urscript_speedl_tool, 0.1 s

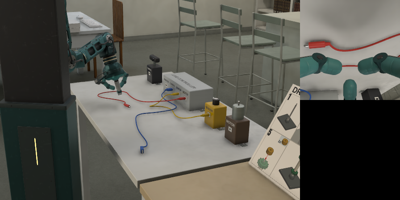R -149 613 1867, 13 89 43, -29 -38 88, 25, tips 0 -21 137, 18 10 137, -18 10 136. Base. Camera 1538, 0 34 94, 100 0 0

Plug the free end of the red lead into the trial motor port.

speedl(in_tool([0.119, -0.047, -0.022, -0.18, -0.02, 1.20]), a=5)
rq_move(213)
set_thumb([0.000, 0.000, 0.000])
set_index([0.000, 0.000, 0.000])
set_middle([0.000, 0.000, 0.000])
set_base([0.000, 0.000, 0.00])
